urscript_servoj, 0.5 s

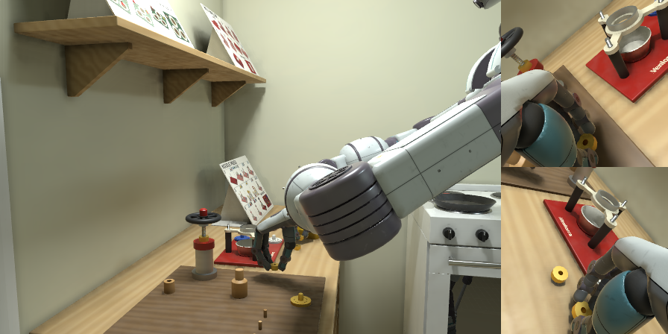R joints 66 65 -72 98 85 -38 -23, 656 -333 37, 0 0 -100, 67 74 0, 17, tips 22 39 153, 34 77 155, 9 76 154. L joints 73 39 -84 115 24 -76 76, 628 42 58, 0 0 -100, -100 7 0, 17, tips 22 -39 153, 34 -79 155, 9 -75 154. Torso joints 525. Base. Camera 281 1089 457, 37 -92 -12, -93 -37 -1
servoj([1.1449, 1.1384, -1.2514, 1.7109, 1.4798, -0.6695, -0.4022]) # right
rq_move(219) # right
set_thumb([0.022, 0.039, 0.153]) # right
set_index([0.034, 0.077, 0.155]) # right
set_middle([0.009, 0.076, 0.154]) # right
servoj([1.2655, 0.6861, -1.4602, 2.0000, 0.4225, -1.3240, 1.3268]) # left
rq_move(218) # left
set_thumb([0.022, -0.039, 0.153]) # left
set_index([0.034, -0.079, 0.155]) # left
set_middle([0.009, -0.075, 0.154]) # left
set_torso([0.525])
set_base([0.000, 0.000, 0.0000])

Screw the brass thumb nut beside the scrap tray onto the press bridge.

servoj([1.1804, 1.1618, -1.2318, 1.7470, 1.4941, -0.7219, -0.3809]) # right
rq_move(250) # right
set_thumb([0.023, 0.052, 0.150]) # right
set_index([0.033, 0.070, 0.153]) # right
set_middle([0.009, 0.070, 0.152]) # right
servoj([1.3056, 0.5407, -1.3802, 1.9484, 0.4575, -1.6384, 1.5378]) # left
rq_move(250) # left
set_thumb([0.023, -0.052, 0.149]) # left
set_index([0.032, -0.070, 0.153]) # left
set_middle([0.009, -0.070, 0.152]) # left
set_base([0.000, 0.000, 0.0002])
